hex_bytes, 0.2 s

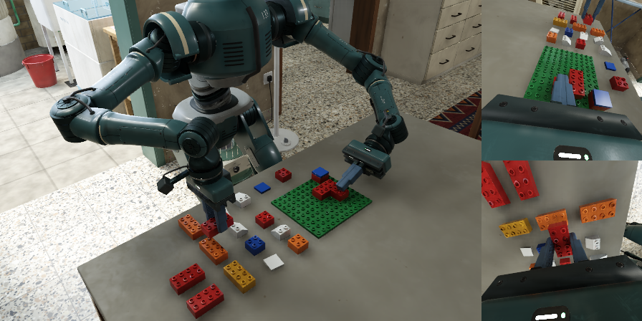R -77 561 602, 8 100 -2, -61 6 79, 30. L 225 586 744, -72 40 -57, -62 1 78, 0. Base. Camera 626, -2 56 83, 100 4 0

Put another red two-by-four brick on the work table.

A2A85A7E77B481B7FFFD6800800800800800800FFF800800800
